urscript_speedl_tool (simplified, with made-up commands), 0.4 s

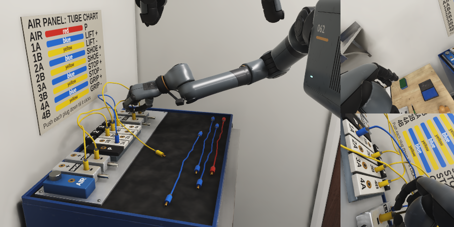R -137 385 1058, -45 82 37, -88 -32 -36, 0, tips 17 35 107, 25 57 108, 6 44 70, -13 41 62. L 42 11 321, 0 100 0, 100 0 -1, 96, tips 17 13 122, 29 -106 123, 6 -107 125, -18 -107 121. Base. Camera 453, 0 35 94, 100 0 0

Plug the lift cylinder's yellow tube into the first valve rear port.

right: speedl(in_tool([0.030, 0.009, -0.116, 0.11, 0.27, -0.02]), a=5)
right: rq_move(237)
right: set_thumb([-0.001, 0.000, -0.001])
right: set_index([0.000, 0.003, 0.000])
right: set_middle([0.000, -0.001, 0.007])
right: set_ring([0.000, -0.001, 0.004])
left: speedl(in_tool([0.000, 0.000, 0.000, 0.00, 0.00, 0.00]), a=5)
left: rq_move(0)
left: set_thumb([0.000, 0.000, 0.000])
left: set_index([0.000, 0.000, 0.000])
left: set_middle([0.000, 0.000, 0.000])
left: set_ring([0.000, 0.000, 0.000])
set_base([0.000, 0.000, 0.000])
